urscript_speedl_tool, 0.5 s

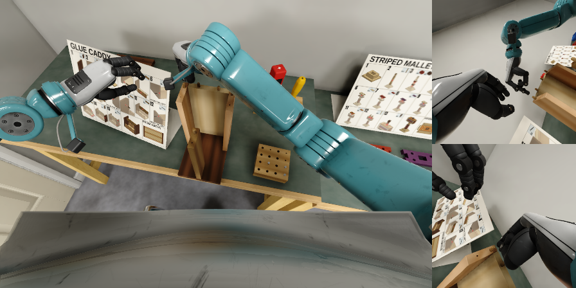R -86 374 408, -15 97 18, -39 -23 89, 0, tips 21 45 80, 17 48 125, 6 44 74. L -193 327 342, 42 65 64, -62 71 -33, 21, tips 15 -29 124, 21 -65 126, 4 -65 126. Base. Head 0 62. Camera 1479, 0 88 47, 100 0 0

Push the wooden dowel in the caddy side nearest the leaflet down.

speedl(in_tool([0.003, 0.000, 0.015, 0.00, 0.00, 0.00]), a=5) # right
rq_move(255) # right
set_thumb([0.000, 0.000, 0.000]) # right
set_index([0.000, 0.000, 0.000]) # right
set_middle([0.000, 0.000, 0.000]) # right
speedl(in_tool([0.000, 0.000, 0.000, 0.00, 0.00, 0.00]), a=5) # left
rq_move(199) # left
set_thumb([0.000, 0.000, 0.000]) # left
set_index([0.000, 0.000, 0.000]) # left
set_middle([0.000, 0.000, 0.000]) # left
set_base([0.000, 0.000, 0.000])
set_head([0.00, 0.00])
